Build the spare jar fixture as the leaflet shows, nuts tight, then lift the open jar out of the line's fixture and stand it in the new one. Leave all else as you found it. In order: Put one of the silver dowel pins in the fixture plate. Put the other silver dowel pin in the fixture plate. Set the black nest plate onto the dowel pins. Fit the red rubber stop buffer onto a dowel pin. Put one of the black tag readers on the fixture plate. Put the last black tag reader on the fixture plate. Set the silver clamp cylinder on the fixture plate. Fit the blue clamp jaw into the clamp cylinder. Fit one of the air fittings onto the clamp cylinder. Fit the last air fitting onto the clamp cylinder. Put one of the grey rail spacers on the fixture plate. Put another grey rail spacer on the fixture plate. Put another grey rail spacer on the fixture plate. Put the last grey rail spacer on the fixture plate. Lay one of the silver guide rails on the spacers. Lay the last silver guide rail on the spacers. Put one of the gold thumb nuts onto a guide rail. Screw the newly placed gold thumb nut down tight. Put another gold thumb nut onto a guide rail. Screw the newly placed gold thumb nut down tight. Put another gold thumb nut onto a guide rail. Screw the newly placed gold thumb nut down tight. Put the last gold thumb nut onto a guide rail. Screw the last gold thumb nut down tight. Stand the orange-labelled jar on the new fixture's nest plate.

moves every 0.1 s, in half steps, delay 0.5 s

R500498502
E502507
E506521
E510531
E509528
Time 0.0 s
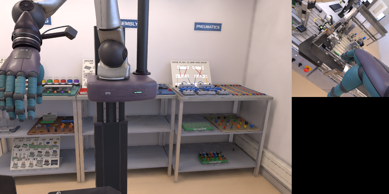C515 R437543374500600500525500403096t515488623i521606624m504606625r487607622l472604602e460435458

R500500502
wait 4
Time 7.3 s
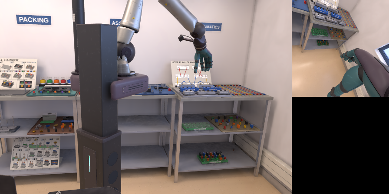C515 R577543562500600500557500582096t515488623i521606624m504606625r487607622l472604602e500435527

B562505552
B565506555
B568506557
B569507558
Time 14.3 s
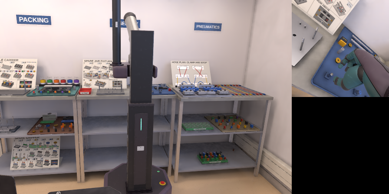C515 R484601727500600500484500599014t515526624i515567625m506543574r490540566l479539560e467466708

hold
hold
R503498496
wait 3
R500508498
R500518500e478526513
R500536500e460552524
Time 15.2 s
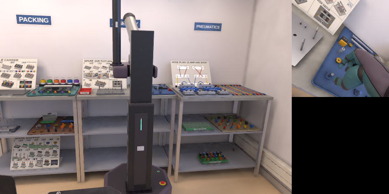C515 R484601727500600500484500599014t515526624i515567625m506543574r490540566l479539560e467466708

R500548500e447570528
R500548498e447572526
R502540498e457560520
hold
R502512498
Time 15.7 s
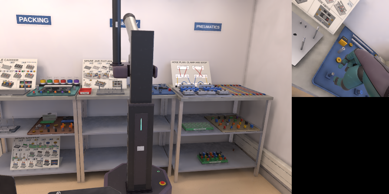C515 R484603727500600500484500599014t515526624i515567625m506543574r490540566l479539560e465470709

R502504498500500500500
Rt500506500i500496500
Re490504498
R500500498t500506500i500496500
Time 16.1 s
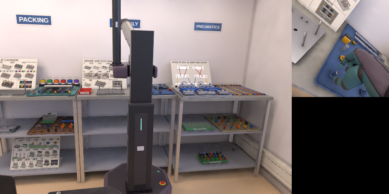C515 R483610727500600500484500599014t515526624i515567625m506543574r490540566l479539560e458480713

Rt500505500i500496500e482508497
Rt500505500i500496500
Rt500505500i500495500
Rt500505500i501495500
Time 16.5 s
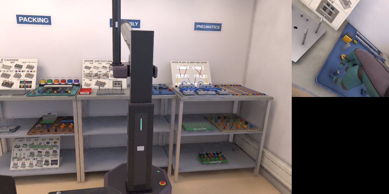C515 R484611727500600500484500599010t515529625i515565625m506543574r490540566l479539560e457481713

Rt500503500i500497500
Rt501506498i501495498m500500499r500500499l500500499
Rt501511496i502489496m500500497r500500497l500500497
Rt502516494i503485494l501500497
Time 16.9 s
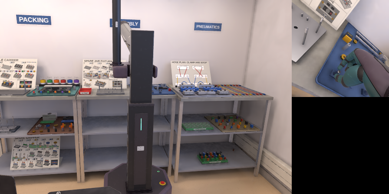C515 R483611727500600500484500599001t515536625i516560625m506543574r490540566l479539560e455482713

R502500498m500500497r500500497e492504497
Ri502484494m500500497r500500497l501501497e484508496
Rt501513495i501487495m500500497r500500497e477510494
Rt501508497i501492497m500500497r500500497l500500498
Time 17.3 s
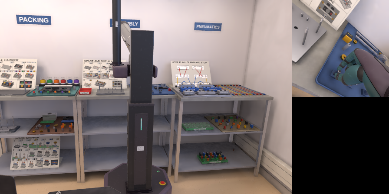C515 R483611727500600500484500599000t515537625i516559626m506543574r490540566l479539559e455482713

Rt500507498i501493498m500500497r500500497l500500498e481508495
Rt501507498m500500497l500500498
Rm500500497r500501498l500501498
Rm500501498
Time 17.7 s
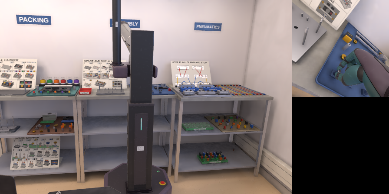C515 R484611727500600500484500599000t515538624i516558625m506544570r490540562l479540556e453483712

hold
Rr499502499l500501500
R502496498
R502484498e486490488
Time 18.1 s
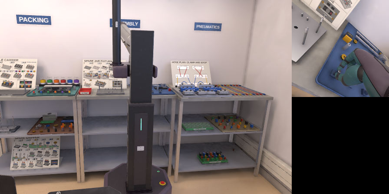C515 R483611727500600500484500599000t515538624i516558625m507544566r490540559l479540553e451484712

R502464498e476476472
R496430499
R486398500
R451384501
R411390502502500500500e464372351
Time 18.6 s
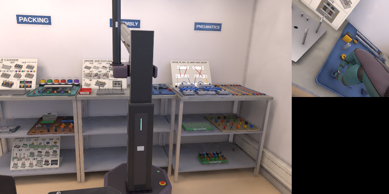C515 R483611727500600500484500599000t515538624i516558625m507545565r490542557l478541552e450483711

R368420504t501508497e435410342
R339452506502500500500e405458340
R325478505504500501500m500500499l500500499e385502341
R319490506t501508498e379532338
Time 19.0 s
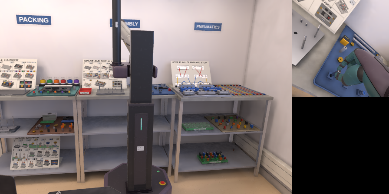C515 R482600727500600500484500599000t515538624i516558625m507545565r490542557l478542552e448469700

R317494504504500501500e391546341
R317498504504500501500e409554354
R323512505e422566377
R335532505504500501500e430582404
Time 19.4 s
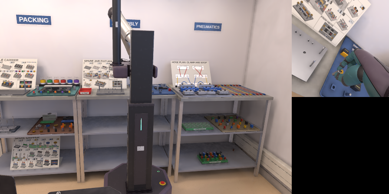C515 R462588729500600501484499599000t515538624i516558625m507545564r490542557l478542552e435459676

R380568504504500501500e424616430
R427596501e421644445
R468596499t501509497i502491497r500500499e434642457
R490576498502500502500t501510497i502489497e454618469
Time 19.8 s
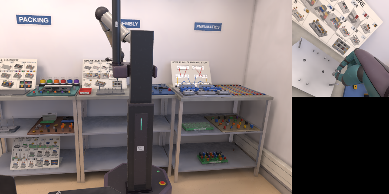C515 R433588730500600502484498599000t515538624i516558625m507545564r490542557l478542551e419467653

R498546500t501512496i502488496m500500499r500501499e475574480
R502522498e488540488
Rt501507498i501493498
hold
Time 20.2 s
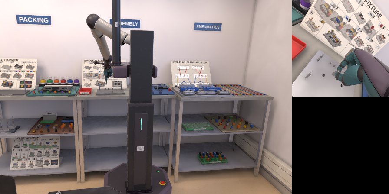C515 R414598731500600504484496599000t515538624i516558625m507545564r490542557l478542551e407486643

Rm500500501r500500501
Rl501500501
hold
R502504498504502501500
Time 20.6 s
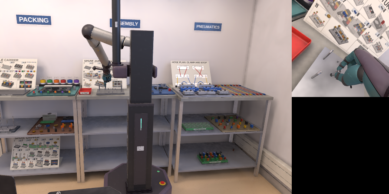C515 R413606731499600504484496599000t515538624i516558626m507545563r490543556l478542551e404495641

R503508496506502501500e491540464
R503512496
R503512496
R502512498502500502500e493540477
R502512500e495538483
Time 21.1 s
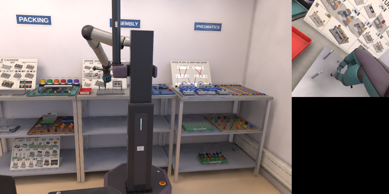C515 R413606731499600504484496599000t515538624i516558626m507545564r490543557l478542552e404496640

Re496524487
R502506498
Rt502509497i501491496
Rt502510497i501489496r500500499l500500499
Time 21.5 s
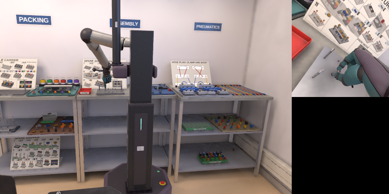C515 R413608731499600507485493599000t515538624i516558626m507545564r490543557l478542552e403502636

Rt502512496i502488496m500500499
Rt502513495i502487495
Rt502517493i503483493
R500502498t503524490i504476489
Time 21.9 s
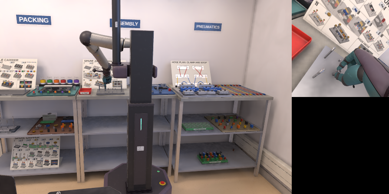C515 R413609731498600507485493599000t515538624i516558626m507545564r490543557l478542552e402505634

R501504496e499512492
R501508496500500498500t503524490i504476489e498518486
R501512496r500500499e498526486
R503516496
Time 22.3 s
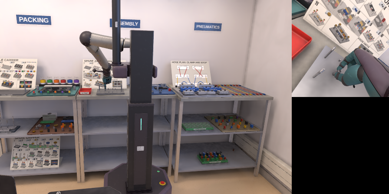C515 R413609731498600507485493599000t516538624i516558625m507545563r490543557l478542551e402505634

R505518497500500500500
R505520497
R505522497e498534488
R503522496e499534492
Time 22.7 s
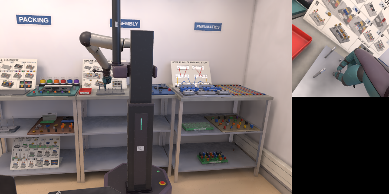C515 R413610730499600507485492599000t516539624i516557625m507545563r490543556l478542551e402507633

R503514496e500528488
R502504498
R502494500
R502494500
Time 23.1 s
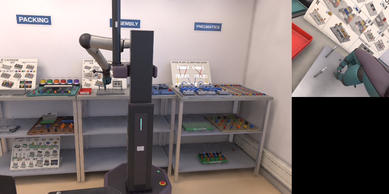C515 R413611730499600508485492599000t515539624i516557625m507545563r490543556l478542551e402511631

hold
Rt504521492i504479491
R502496498t503513496i502486495
Rt503510496i502489496
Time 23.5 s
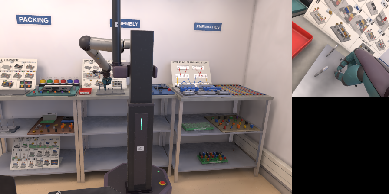C515 R413612730499600508485492599000t515539624i516558625m507545563r490543556l478542551e402512630

hold
Rt502508497i502491497
Rt500503499i500497499
Rt500499500i500501500
R502496498t500497500i499503500
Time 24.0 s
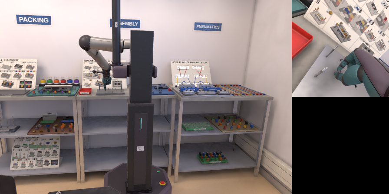C515 R413611730499600507485492599000t516538624i516558625m507545563r490543556l478542551e402512630

R502496498t500495500i499505500
Rt500492500i499507499m500499505r500498504l500499504
Ri500504500m500499504r500499504l500499503
Ri500501500m500499508r500498507l501498506
Rt500499500l500500503
Rm499501504r500499505l500500503
R502496498m499500502r500500502l500500502
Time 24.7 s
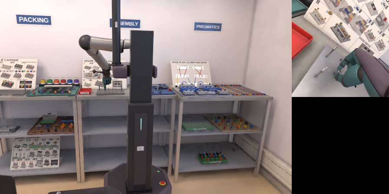C515 R413611730499600507485492599004t515534624i515562625m507545563r490543556l478542551e402511630

R502486498m500500502r500500502
R502470500t500498500i500502500m500500502
R502440500l501500501
R512414500t500498500
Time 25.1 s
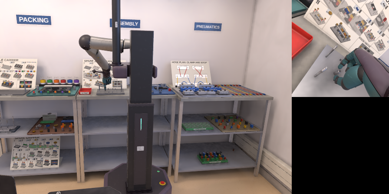C515 R413611730499600507485492599010t515529624i515565625m507543571r490540563l478540557e402511630

R551408500m500500501l501499501
R597420499498500500500e510448512
R638448497496500499500e498496526
R658472498496500499500e489532547
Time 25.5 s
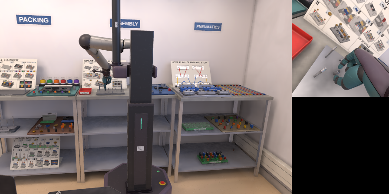C515 R413608730499600507485492599012t515528624i515566625m506543573r490540566l478540559e402507630

R668488498496500499500
R672494498496500499500
R672496498496500499500
R672498498496500499500
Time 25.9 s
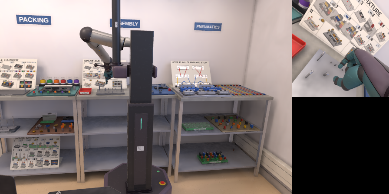C515 R422595730499600507485493599013t515527624i515567625m506543574r490540566l479539560e404498632

R673500496496500499500
R675500497496500499500
R673508496496500499500
R669518496496500501500
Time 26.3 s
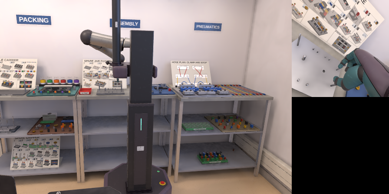C515 R448593730499600505485495599013t515527624i515567625m506543574r490540566l479539560e402508645

R649536495496500501500e598582665
R622552495e592580627
R582556494498500500500e567566577
R547548495e540546541
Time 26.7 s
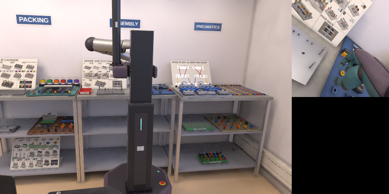C515 R475593730500600503485497599013t515527624i515567625m506543574r490540566l479539560e407519673

R521532497
hold
R504506499
hold
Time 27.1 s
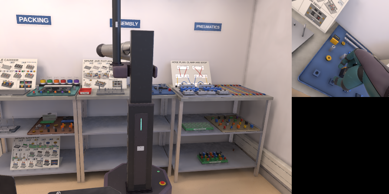C515 R497599730500600500485500599013t515527624i515567625m506543574r490540566l479539560e421531696

hold
R502506498
R502514500
R502526500
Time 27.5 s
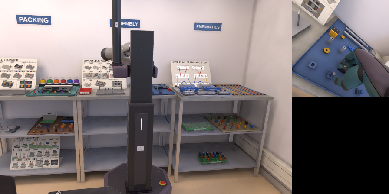C515 R501604730500600500485500599013t515527624i515567625m506543574r490540566l479539560e424535698

R502534500
R502534498
R502528498
R502518498
hold
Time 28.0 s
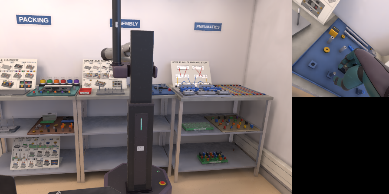C515 R501605730500600500485500599013t515527624i515567625m506543574r490540566l479539560e424536698

hold
Rt500505500i500496500
hold
Ri500495500
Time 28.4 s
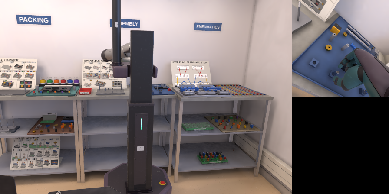C515 R501611730500600500485500599013t515527624i515567625m506543574r490540566l479539560e425538698

Rt500504500i500495500
Ri500495500
Rt500504500i501495500
Rt500504500i501495500
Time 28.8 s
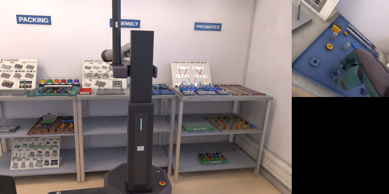C515 R501611730500600500485500599010t515529624i515565625m506543574r490540566l479539560e425538698

Rt500504500i501495500
R502500498t500502499i500497499
Rt500508497i501491496m500500498r500500498l500501498
Rt501514495i502486494m500500497r500500497l500500497
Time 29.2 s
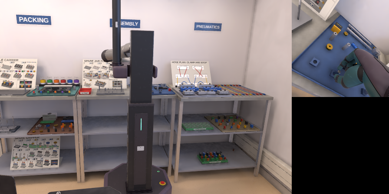C515 R501611730500600500485500599003t515534624i516559626m506543574r490540566l479539560e425538698

Rt502515494i503486494m500500497r500500497
Rt502515495m500500497r500500497l501500497
Ri502486494m500500497r500500497
R502500498m500500497r500500497l501501498
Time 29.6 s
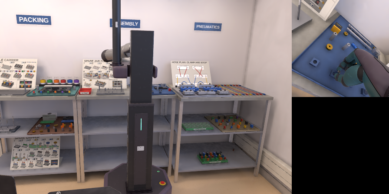C515 R501611730500600500485500599000t515535624i516557626m506543574r490540566l479539560e425538698

Rm500500497r500500497l500500498
hold
Rm500500497r500501497l500500498
hold
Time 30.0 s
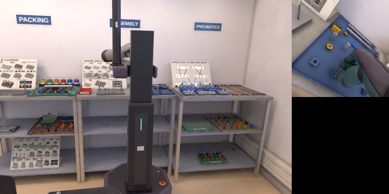C515 R501612730500600500485500599000t515536624i517556625m506544570r490540562l479539556e425538698

Rm500500497l500501499
hold
Rm500501498r499501499l500501499
hold
R502496498
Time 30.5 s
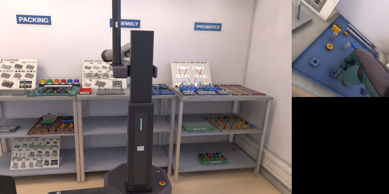C515 R501612730500600500485500599000t515536624i516556625m506544566r490540558l479540553e425538698

R502484498r500502499l500501499
R500466498
R498434500e490468496
R490406500e478450488
R459388502e454432456
R420388504
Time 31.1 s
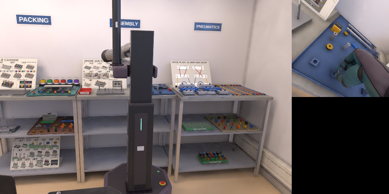C515 R501611730500600500485500599000t515536624i516556625m507545563r490541556l478541551e425538698

R380414506502500500500
R351446507e406420326
R337474509504500501500e418434307
R328488510e436440300
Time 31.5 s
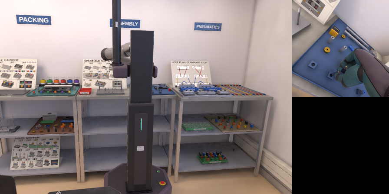C515 R500601730500600500485500599000t515536624i516556625m507545563r490543556l478542551e421531696

R326496510504500501500e460444312
R326500510
R333518509504500499500
R347540507
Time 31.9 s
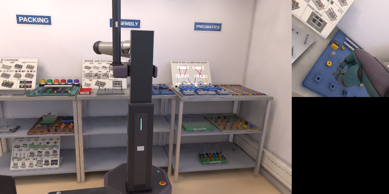C515 R481588731500600501485499599000t515536624i516556625m507545563r490543556l478542551e407518672

R390572505
R435596502
R474592500
R492572499
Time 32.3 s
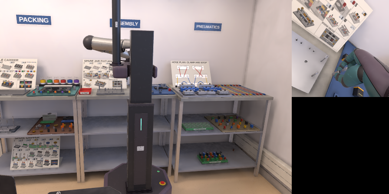C515 R454588734500600502485498599000t515536624i516556625m507545563r490543556l478542551e402509645

R500542498
hold
hold
R502502498
